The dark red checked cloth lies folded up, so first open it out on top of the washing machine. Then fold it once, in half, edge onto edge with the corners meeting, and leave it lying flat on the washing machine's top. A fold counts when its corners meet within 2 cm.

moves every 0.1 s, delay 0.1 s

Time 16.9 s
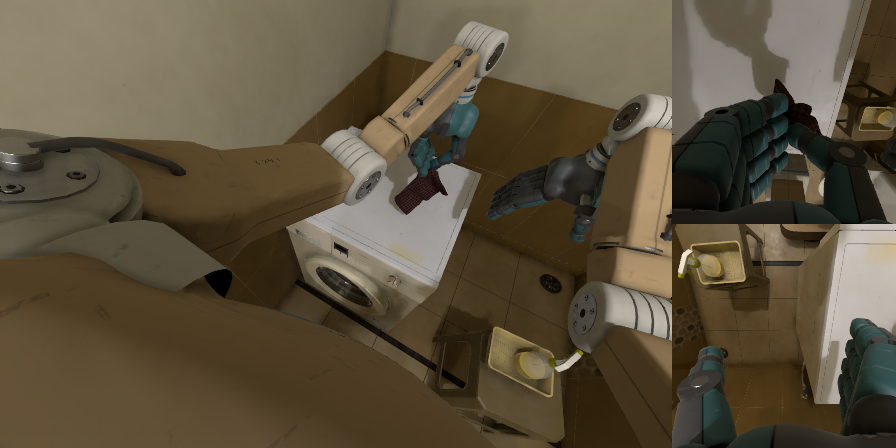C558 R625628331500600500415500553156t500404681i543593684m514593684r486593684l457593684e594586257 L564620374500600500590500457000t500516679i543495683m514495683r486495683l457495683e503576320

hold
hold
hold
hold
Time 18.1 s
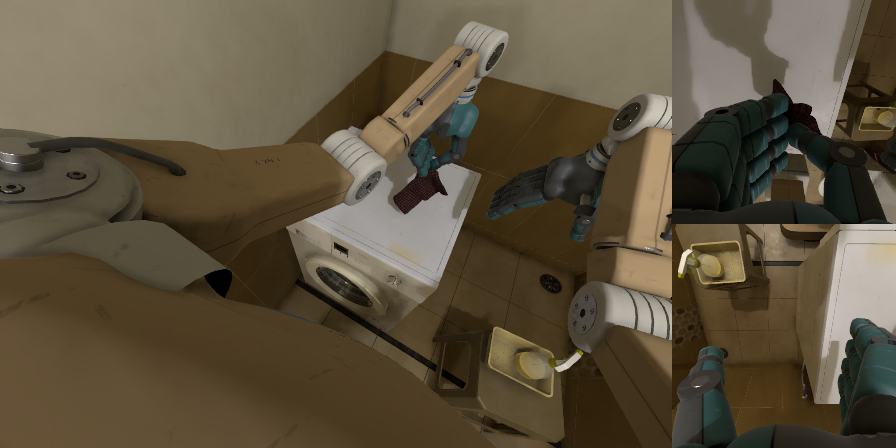C558 R625627331500600500415500553156t500404681i543593684m514593684r486593684l457593684e594586257 L564620374500600500590500457000t500516679i543495683m514495683r486495683l457495683e503576320

hold
L496500499501499500500
L490508502501498500500
L483517504500497500500
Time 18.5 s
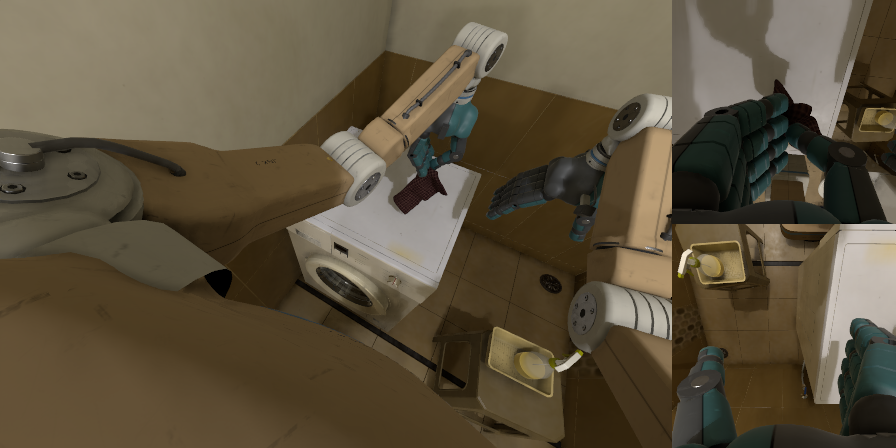C558 R625627331500600500415500553156t500404681i543593684m514593684r486593684l457593684e594586257 L563620374500600501591500458000t500516679i543495683m514495683r486495683l457495683e503576320

L477523508
L473525510500499499500
L469526511
L469526511
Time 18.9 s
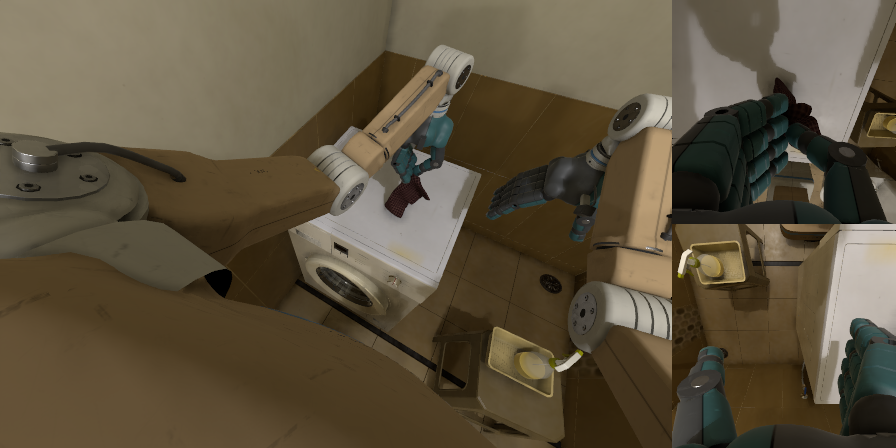C558 R625627331500600500415500553156t500404681i543593684m514593684r486593684l457593684e594586257 L553631378500600500592500461000t500516679i543495683m514495683r486495683l457495683e497583320

L470526511
L470525511
L471524511
L472523510
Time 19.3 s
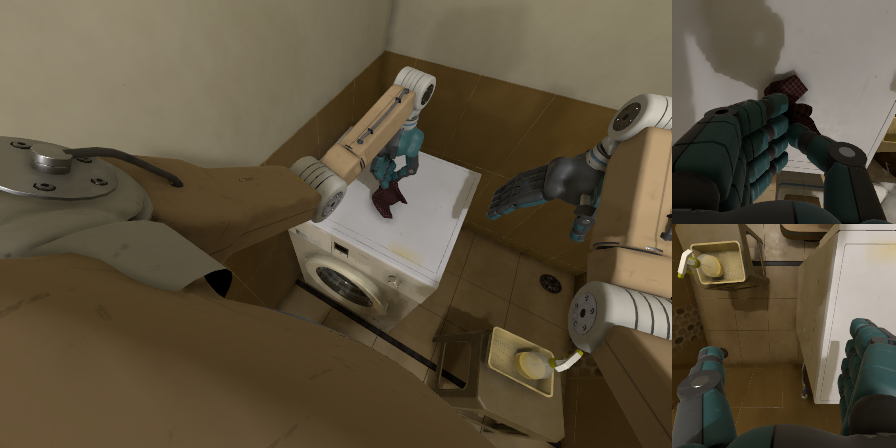C558 R625627331500600500415500553156t500404681i543593684m514593684r486593684l457593684e594586257 L541644384500600500592500461000t500516679i543495683m514495683r486495683l457495683e487590321

L473521509
L474519509
L475519509
L475519508
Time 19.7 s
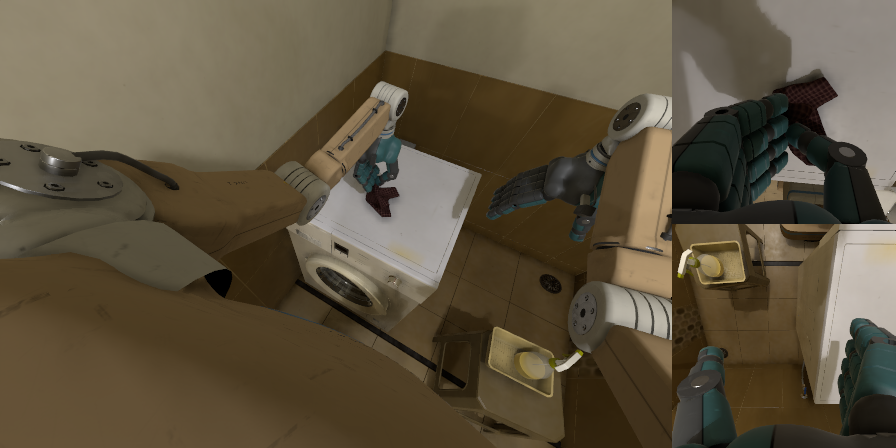C558 R625627331500600500415500553156t500404681i543593684m514593684r486593684l457593684e594586257 L529653389501600500592500461000t500516679i543495683m514495683r486495683l457495683e479594322

L475519509
L476518508
L479515506
L485510504
